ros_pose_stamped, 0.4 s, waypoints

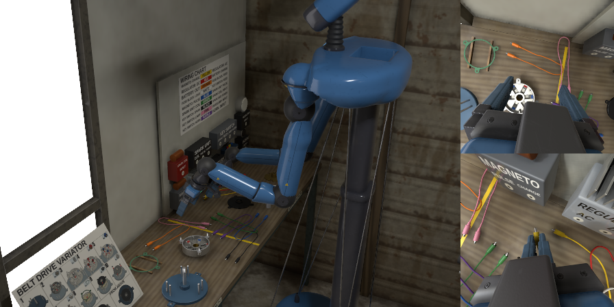R 563 11 62, 39 30 -87, 61 -79 0, 10. L 500 322 170, 42 0 -91, 0 -100 0, 94. Base. Camera -481 1936 1256, 40 -82 -41, -90 -44 1
right_pose: {position: {x: 0.5630, y: 0.0110, z: 0.0617}, orientation: {x: -0.915, y: -0.310, z: -0.243, w: 0.083}}
right_gripper: {position: 0.0105}
left_pose: {position: {x: 0.5004, y: 0.3223, z: 0.1698}, orientation: {x: 0.976, y: 0.002, z: 0.217, w: 0.001}}
left_gripper: {position: 0.0940}
base: {forward: 0.0000, left: 0.0000, turn_left: 0.000}

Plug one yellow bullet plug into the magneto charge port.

right_pose: {position: {x: 0.5692, y: 0.0307, z: 0.0624}, orientation: {x: -0.943, y: -0.213, z: -0.251, w: 0.057}}
right_gripper: {position: 0.0002}
base: {forward: -0.0002, left: 0.0000, turn_left: -0.001}
